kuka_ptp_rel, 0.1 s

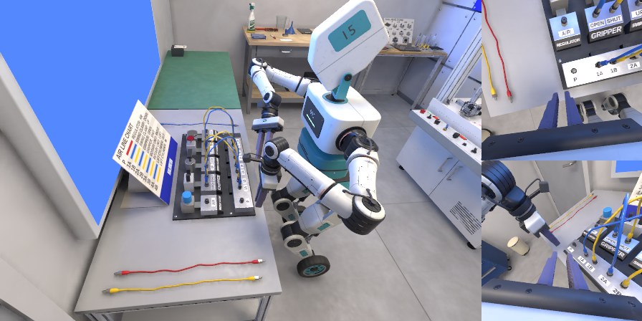R joints 104 28 -94 125 -111 39 77, 378 128 184, 26 76 -60, 66 -59 -47, 24. L joints 96 65 -85 121 -88 94 50, 407 280 95, 12 1 -99, -10 -99 -2, 16. Torso joints 269. Base. Camera 587 862 816, -13 -75 -65, -99 12 6

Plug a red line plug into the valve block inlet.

R: PTP_REL {A1 -3.10, A2 -3.65, A3 0.02, A4 -2.01, A5 -3.48, A6 -0.37, A7 5.31}
L: PTP_REL {A1 0.09, A2 2.54, A3 0.01, A4 -1.49, A5 0.34, A6 0.50, A7 -3.15}
SET_torso({t1 -2.8})
